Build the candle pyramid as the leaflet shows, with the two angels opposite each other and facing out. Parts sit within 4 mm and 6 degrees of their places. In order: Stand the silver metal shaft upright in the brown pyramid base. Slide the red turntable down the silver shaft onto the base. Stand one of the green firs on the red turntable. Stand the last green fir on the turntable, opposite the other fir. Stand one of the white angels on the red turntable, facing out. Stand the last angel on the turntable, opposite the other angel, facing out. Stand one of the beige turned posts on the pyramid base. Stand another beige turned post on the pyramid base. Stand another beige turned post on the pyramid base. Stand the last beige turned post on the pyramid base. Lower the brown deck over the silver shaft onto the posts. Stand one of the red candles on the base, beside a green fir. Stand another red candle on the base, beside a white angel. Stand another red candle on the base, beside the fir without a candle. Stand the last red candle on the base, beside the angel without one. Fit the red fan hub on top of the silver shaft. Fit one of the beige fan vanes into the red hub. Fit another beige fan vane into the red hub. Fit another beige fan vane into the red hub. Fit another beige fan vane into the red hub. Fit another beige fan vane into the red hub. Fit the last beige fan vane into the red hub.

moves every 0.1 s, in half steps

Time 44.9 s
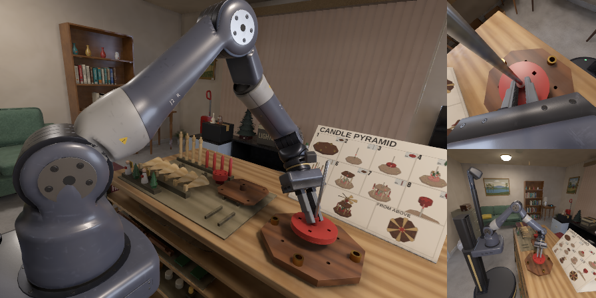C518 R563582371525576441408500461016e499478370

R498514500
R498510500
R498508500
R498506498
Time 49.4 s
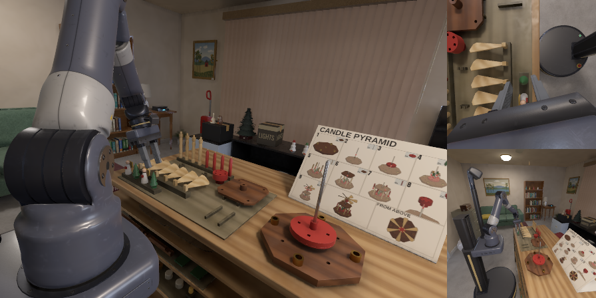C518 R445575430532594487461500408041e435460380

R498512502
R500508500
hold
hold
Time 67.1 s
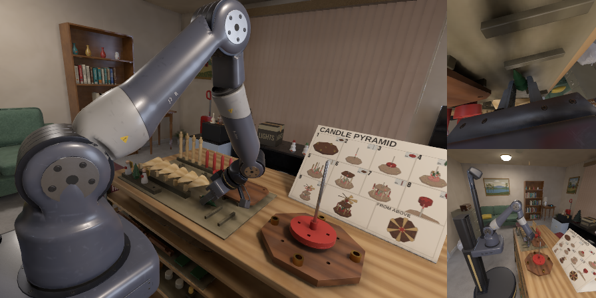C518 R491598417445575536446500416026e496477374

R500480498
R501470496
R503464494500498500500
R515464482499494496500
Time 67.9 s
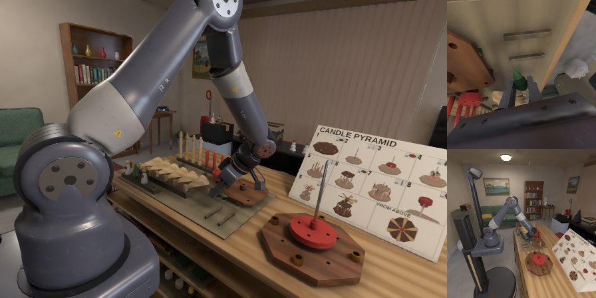C518 R499587409451584522460501409026e491468367

R532490468489474476500
R531494468491474475500
R530496470493474475500
R530496472493474475500
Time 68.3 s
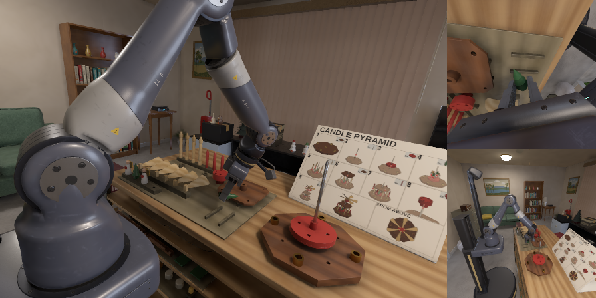C518 R506585402464593509478501402026e487465365

R532494472493474475500
R532494472495474473500
R532494472497474473500
R534494472499474474500
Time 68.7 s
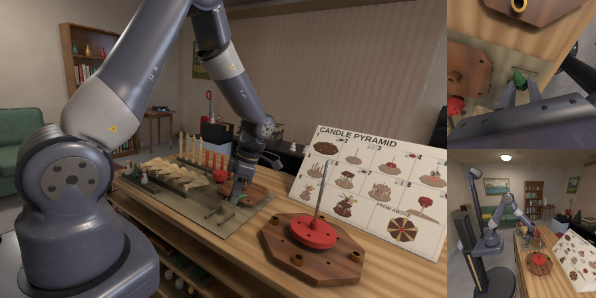C518 R513584396482598501498500400026e483461363

R532494472499476474500
R532492472501476474500
R534492474503474474500
R534494474503474474500
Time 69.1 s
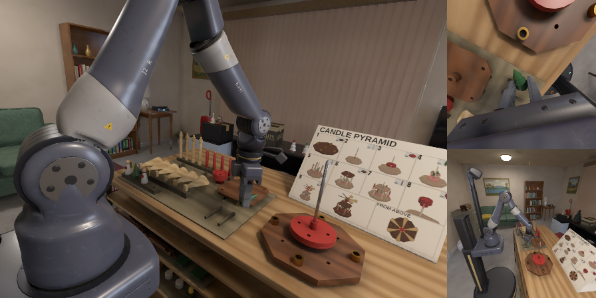C518 R521583390502600501517501402026e479458359

R531492476503474474500
R531492476505474474500
R531492476507476475500
R531492476509476475500
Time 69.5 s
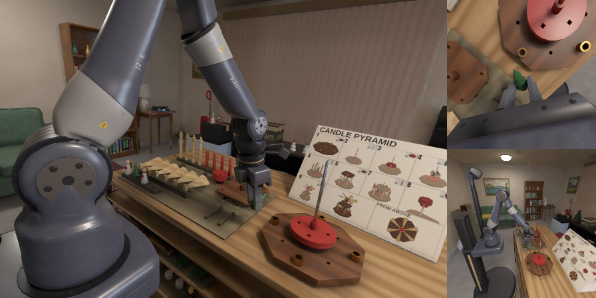C518 R528582385520598508536500407026e477455354

R531490478509474475500
R529492480511476479500
R522494483510480483500
R518494488508486485500
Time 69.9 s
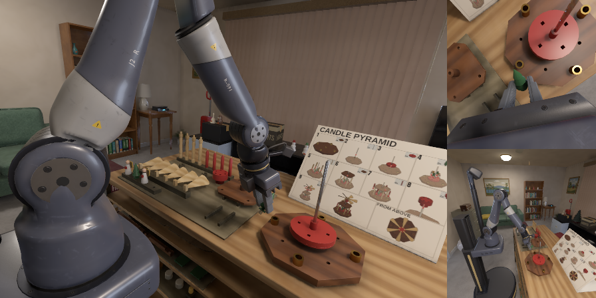C518 R534580381532593519551500414026e476454349

R515494490506488489500
R511496491505490493500
R509496491505492493500
R509496493503494492500
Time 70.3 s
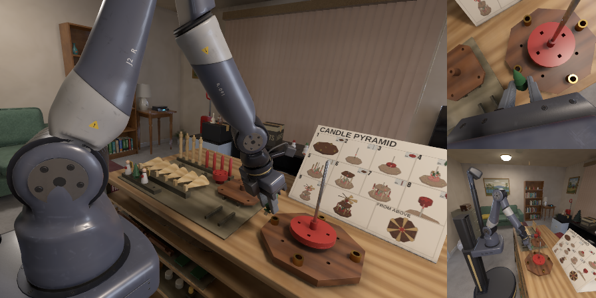C518 R536579380537590525557500418026e477454347

R507496495503494494500
R505498495503494496500
R505498495503494496500
R507498495505494495500
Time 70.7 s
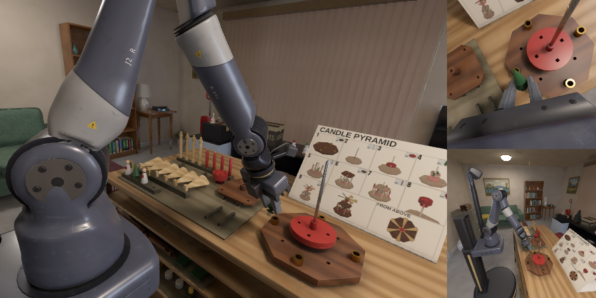C518 R538579379539588529560500420026e477454346

R507498495505494495500
R507498495503492496500
R507496495503492494500
R509496495505492495500
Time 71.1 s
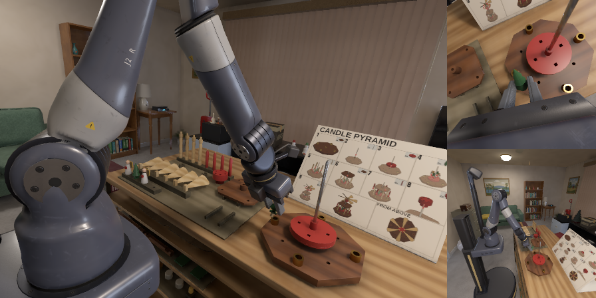C518 R539578378540585533565499424026e479454344

R509496495507492493500
R511494491507490491500
R513494490509486491500
R518492488511482489500
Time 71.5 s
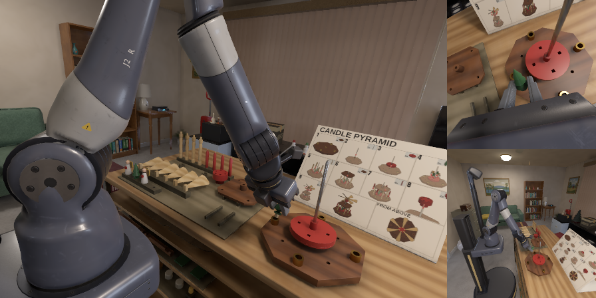C518 R542577376542580543571500430026e481455342

R524490485516480486500
R526490483518476482500
R529488482520474483500
R529488482522474485500
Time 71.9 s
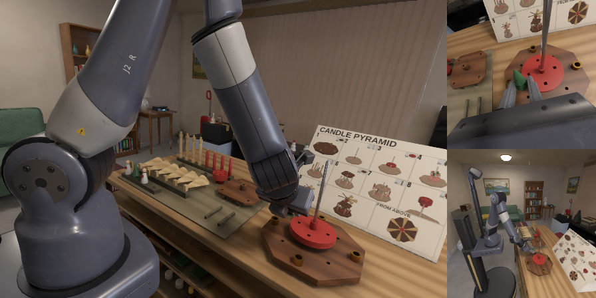C518 R548575373542568561583499444026e488458335

R524492483522474487500
R527494481522474487500
R531496478522476489500
R529506476517482492500
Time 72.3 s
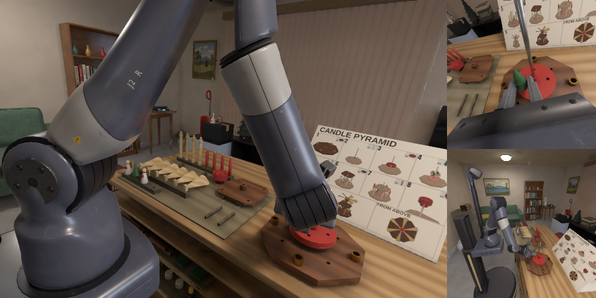C518 R555574368534553578592499460026e499465326

R525516477511490495500
R518520486
R509520493
R502516498500500500500
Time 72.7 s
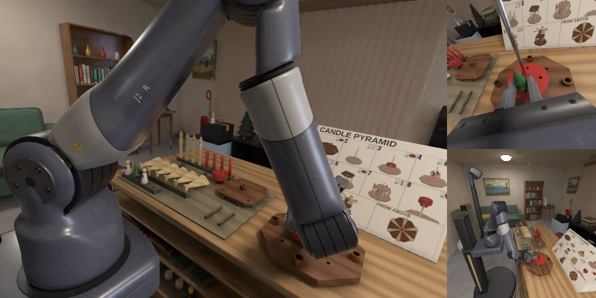C518 R558578365533550580593499463026e505471322

R500512500
R498506500
R498502500
hold
hold
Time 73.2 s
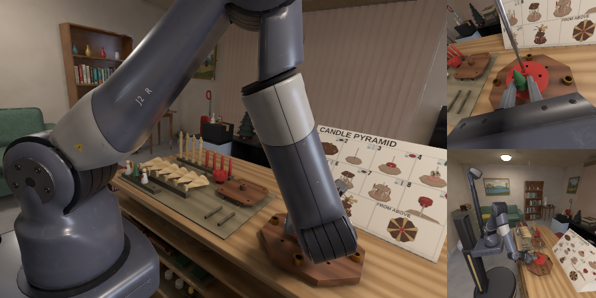C518 R558580365532550580593499463026e507473322

hold
hold
R498498502
hold
hold
R500500500
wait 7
R500500500
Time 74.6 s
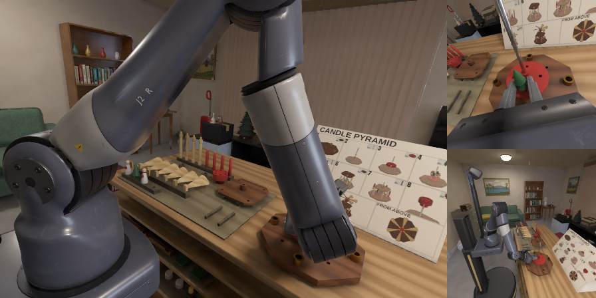C518 R558580366532550580593499463026e507473322

R500504500502498500500
R500506500
R500508500
R498508502
